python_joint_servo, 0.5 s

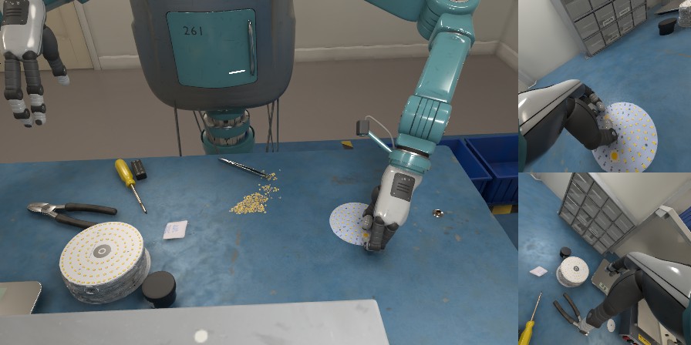R joints 86 47 -47 121 -120 105 -124, 523 -220 251, 0 0 -100, 100 0 0, 96, tips 15 -12 123, 21 106 124, 4 106 125. L joints 81 55 -89 84 83 -33 22, 610 272 0, -6 -28 -96, -98 21 1, 10, tips 17 -29 107, 17 -65 108, 6 -44 74. Torso joints 205. Camera 1072 87 540, -77 1 -64, 3 100 -3
right.servo_j([1.493, 0.822, -0.814, 2.112, -2.102, 1.832, -2.162])
right.gripper.move(0.096)
right.move_thumb(0.015, -0.012, 0.123)
right.move_index(0.021, 0.106, 0.124)
right.move_middle(0.004, 0.106, 0.125)
left.servo_j([1.419, 0.963, -1.551, 1.464, 1.444, -0.569, 0.381])
left.gripper.move(0.010)
left.move_thumb(0.017, -0.029, 0.107)
left.move_index(0.017, -0.065, 0.108)
left.move_middle(0.006, -0.044, 0.074)
torso.move(0.205)

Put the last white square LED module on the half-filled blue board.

left.servo_j([1.519, 1.033, -1.537, 1.646, 1.285, -0.716, 0.561])
left.gripper.move(0.034)
left.move_thumb(0.015, -0.012, 0.114)
left.move_index(0.015, -0.084, 0.116)
